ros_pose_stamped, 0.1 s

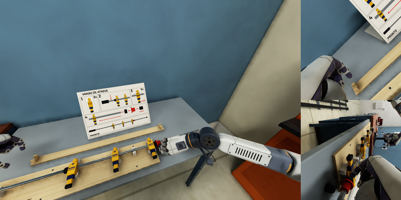R 427 -133 65, 66 30 -69, -41 91 1, 32, tips 15 15 124, 15 79 125, 7 44 74, -10 40 66, -22 39 59. L 401 486 174, 0 0 -100, -100 0 0, 32, tips 15 -14 124, 15 -79 125, 6 -43 74, -10 -41 66, -21 -39 60. Base. Camera 137 -12 573, 81 -11 -57, -13 -99 0
right_pose: {position: {x: 0.4271, y: -0.1328, z: 0.0651}, orientation: {x: -0.194, y: 0.899, z: 0.086, w: 0.383}}
right_gripper: {position: 0.0319}
right_thumb: {thumb_x: 0.0148, thumb_y: 0.0146, thumb_z: 0.1238}
right_index: {index_x: 0.0152, index_y: 0.0791, index_z: 0.1253}
right_middle: {middle_x: 0.0065, middle_y: 0.0438, middle_z: 0.0741}
right_ring: {ring_x: -0.0097, ring_y: 0.0399, ring_z: 0.0659}
right_little: {little_x: -0.0216, little_y: 0.0393, little_z: 0.0589}
left_pose: {position: {x: 0.4006, y: 0.4857, z: 0.1737}, orientation: {x: 0.708, y: -0.706, z: -0.002, w: 0.001}}
left_gripper: {position: 0.0322}
left_thumb: {thumb_x: 0.0154, thumb_y: -0.0141, thumb_z: 0.1239}
left_index: {index_x: 0.0150, index_y: -0.0794, index_z: 0.1252}
left_middle: {middle_x: 0.0060, middle_y: -0.0433, middle_z: 0.0740}
left_ring: {ring_x: -0.0097, ring_y: -0.0406, ring_z: 0.0656}
left_little: {little_x: -0.0213, little_y: -0.0392, little_z: 0.0595}
base: {forward: 0.0000, left: 0.0000, turn_left: 0.000}

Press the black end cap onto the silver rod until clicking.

right_pose: {position: {x: 0.4353, y: -0.1321, z: 0.0431}, orientation: {x: -0.200, y: 0.906, z: 0.081, w: 0.363}}
right_gripper: {position: 0.0246}
right_thumb: {thumb_x: 0.0153, thumb_y: 0.0211, thumb_z: 0.1243}
right_index: {index_x: 0.0157, index_y: 0.0726, index_z: 0.1248}
right_middle: {middle_x: 0.0066, middle_y: 0.0435, middle_z: 0.0737}
right_ring: {ring_x: -0.0097, ring_y: 0.0399, ring_z: 0.0658}
right_little: {little_x: -0.0214, little_y: 0.0393, little_z: 0.0584}
left_pose: {position: {x: 0.4009, y: 0.4854, z: 0.1737}, orientation: {x: 0.708, y: -0.706, z: -0.002, w: 0.001}}
left_gripper: {position: 0.0320}
left_thumb: {thumb_x: 0.0154, thumb_y: -0.0142, thumb_z: 0.1239}
left_index: {index_x: 0.0151, index_y: -0.0790, index_z: 0.1250}
left_middle: {middle_x: 0.0061, middle_y: -0.0434, middle_z: 0.0734}
left_little: {little_x: -0.0212, little_y: -0.0392, little_z: 0.0596}
base: {forward: 0.0000, left: -0.0001, turn_left: 0.000}
